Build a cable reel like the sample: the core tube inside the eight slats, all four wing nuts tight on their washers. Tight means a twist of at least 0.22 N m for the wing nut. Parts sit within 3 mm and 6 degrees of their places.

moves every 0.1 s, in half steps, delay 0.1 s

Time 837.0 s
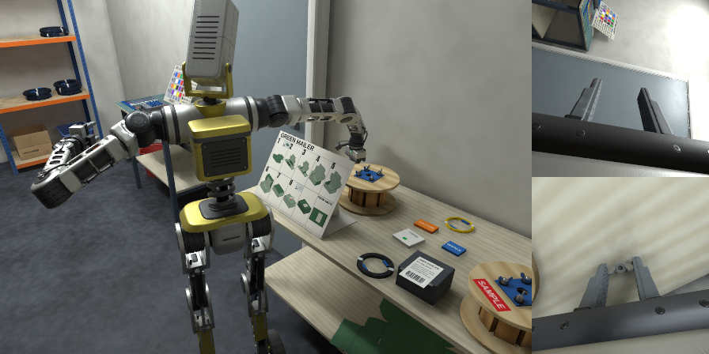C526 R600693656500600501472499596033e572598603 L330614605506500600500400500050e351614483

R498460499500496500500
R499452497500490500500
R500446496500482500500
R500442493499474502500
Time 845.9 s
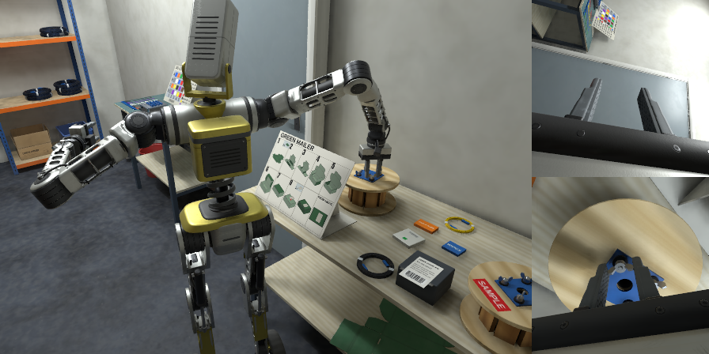C526 R602662586500600500400500504033e570555548 L330614605506500600500400500050e351614483

R500506500499602502500e499478542
R500506500499602502500
R500506500500602500500
R500506500500600500500
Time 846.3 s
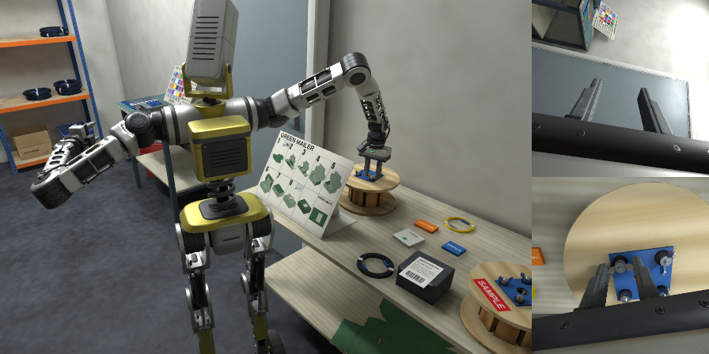C526 R602662586500600500429500570033e569551555 L330614605506500600500400500050e351614483

R500506500500600500500
R500506500500602500500
R500504500500602500500e501494524
R500504500499600502500e502500508
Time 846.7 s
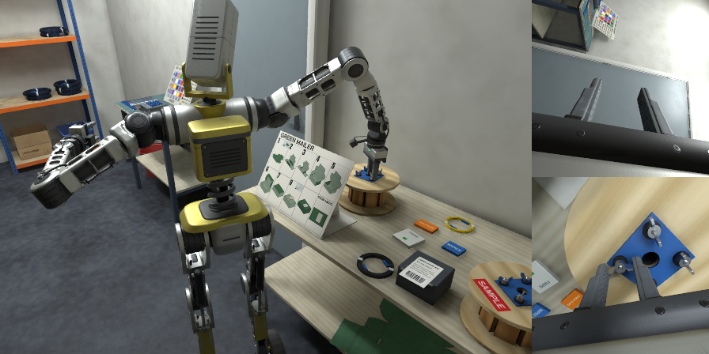C526 R602662586500600500495500600033e568548563 L330614605506500600500400500050e351614483

R502504501500600500500e503504499
R502504501500602500500e501504498
R502504501500602500500e501502503
R502504501500602500500e501500506
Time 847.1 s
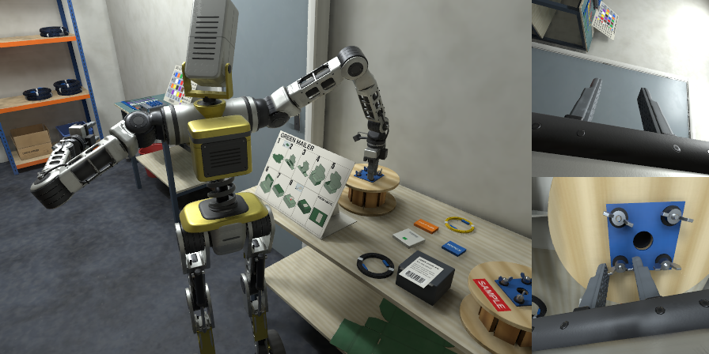C526 R602662586500600500563500578033e569548563 L330614605506500600500400500050e351614483

R502504501500602500500e501500503
R502504501500602500500e502502501
R502504501500594500500e502502497
R502504501500560500500e502502497
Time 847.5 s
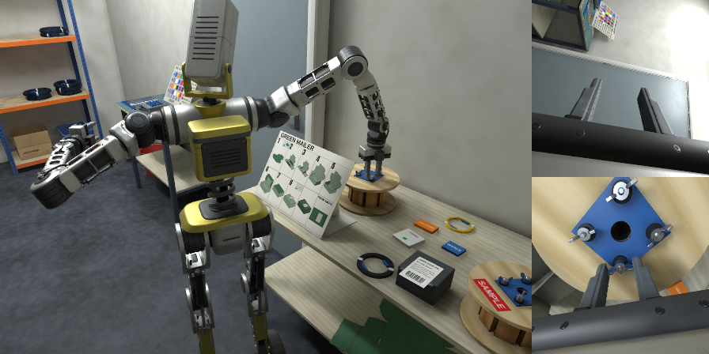C526 R602662586500600500599500515033e569547564 L330614605506500600500400500050e351614483

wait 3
R501502503
R501500503
R501498503
R499496502
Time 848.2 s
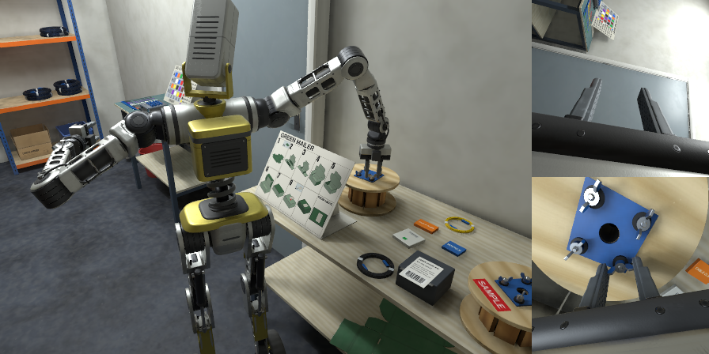C526 R602662586500600500599500488033e569547563 L330614605506500600500400500050e351614483

hold
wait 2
R499496502500500500514
R499496502500500500510
hold
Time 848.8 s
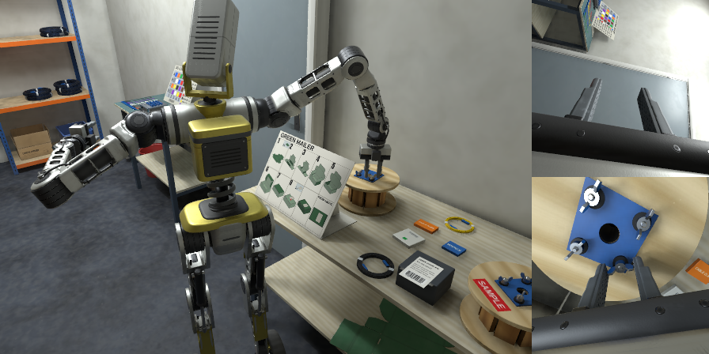C526 R602662587500600500599500489047e568547563 L330614605506500600500400500050e351614483

R501500498
R501500498500480500500
R500500500500442500500
R498502499502412501500
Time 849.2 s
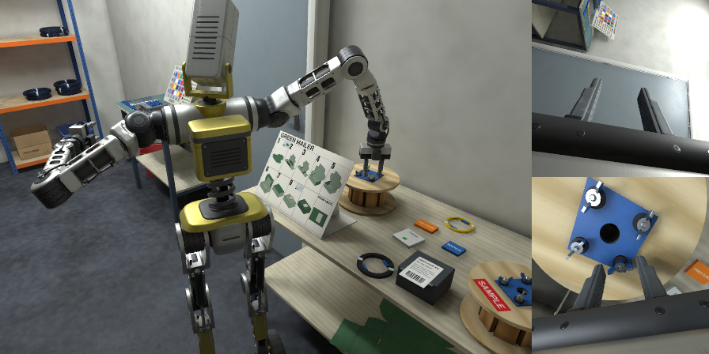C526 R602661587500600500600500494043e568547563 L330614605506500600500400500050e351614483

R501502498502404501500
R501500498500404500500
R500500500500402500500
R499502502500402500500
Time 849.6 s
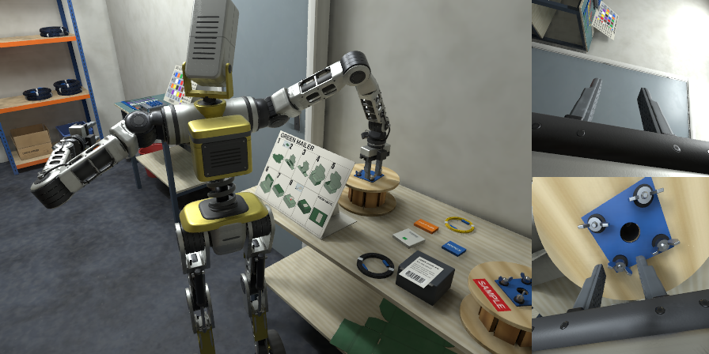C526 R602662586500600500582500558043e569551554 L330614605506500600500400500050e351614483

R500502500500404500500
R500500500500404500500
R500500500500402500500
R500500500500402500500
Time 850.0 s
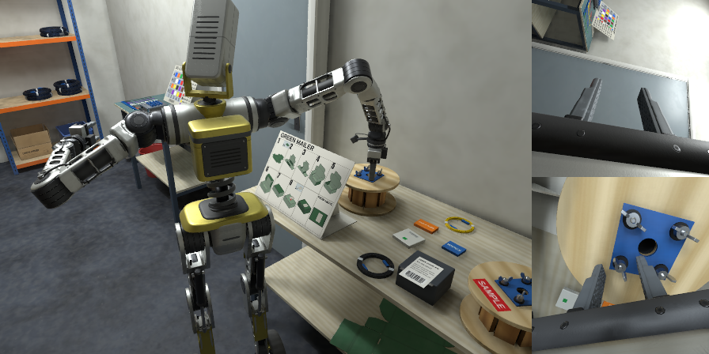C526 R602662586499600500523500597043e570555547 L330614605506500600500400500050e351614483

R500502500500404500500
R500502500500404500500
R500500500500402500500
R500500500500402500500
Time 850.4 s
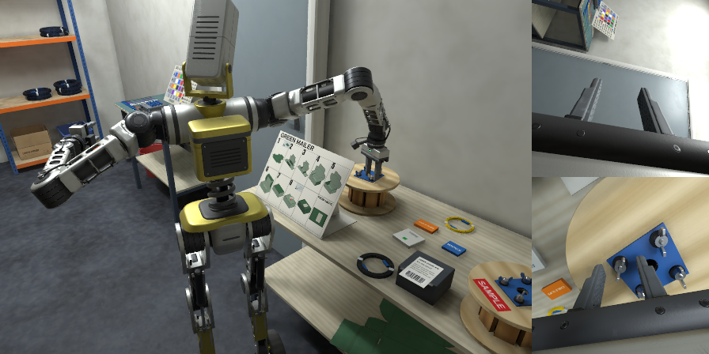C526 R602662586500600500453500588043e570560542 L330614605506500600500400500050e351614483

R500500500500404500500
R499500502500404500500
R499500502500402500500
R500500500500402500500
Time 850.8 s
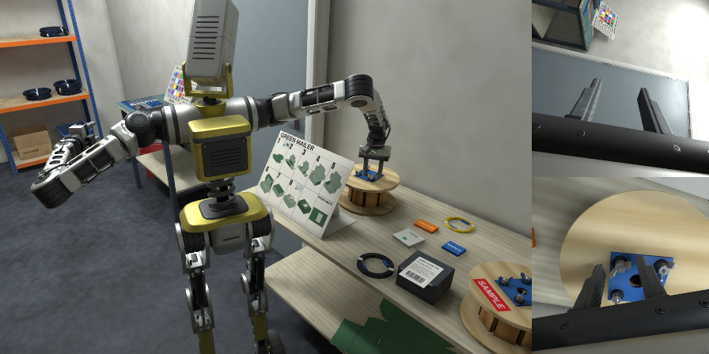C526 R602662586500600500406500535043e570564538 L330614605506500600500400500050e351614483

R500500500500404500500
R500502500500404500500
R500502500500402500500e500500500
R501502498500402500500e500494504
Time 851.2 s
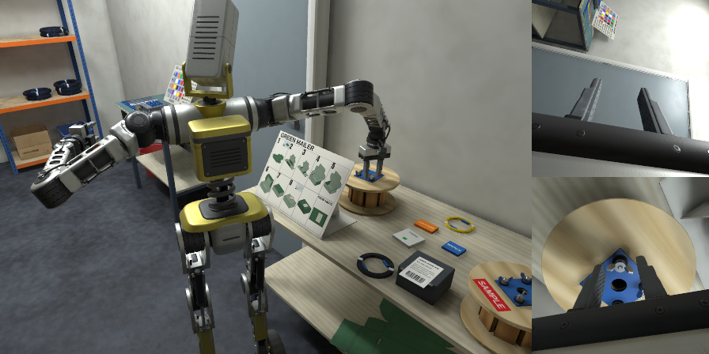C526 R602662587500600500406500465043e570568536 L330614605506500600500400500050e351614483

R500500500500402500500
R500500500500424500500
R500500500500462500500
hold
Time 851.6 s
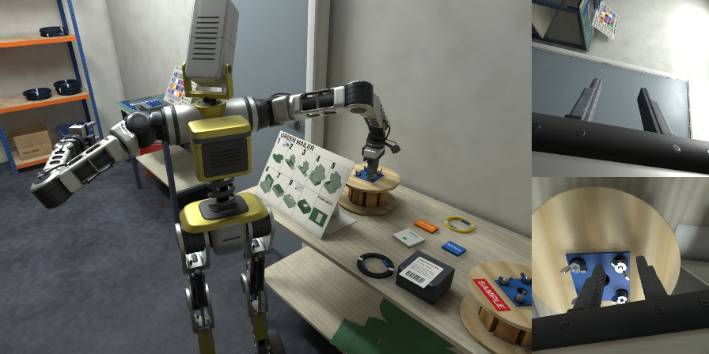C526 R602662586500600500448500414043e569568535 L330614605506500600500400500050e351614483

hold
R500500500500502500460
R500500500500502500460
R500500500500500500471
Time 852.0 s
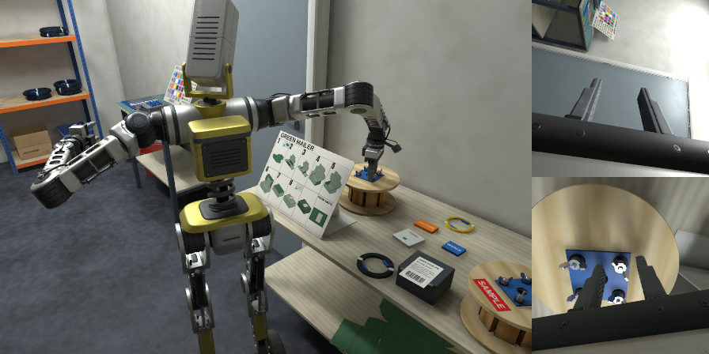C526 R602662586500600500452500412029e569568535 L330614605506500600500400500050e351614483

hold
R500500500500506500500
R500500500500540500500e501472520
R500500500500576500500e502462530
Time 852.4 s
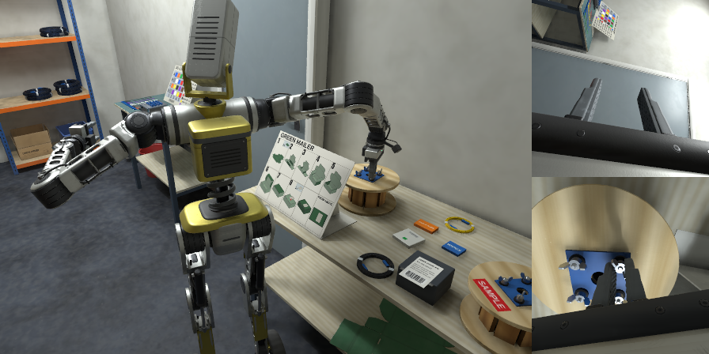C526 R602662586500600500450500413013e569568535 L330614605506500600500400500050e351614483

R500500500500594500500
R500500500500598500500
R500500500500598500500
R500502500500598500500
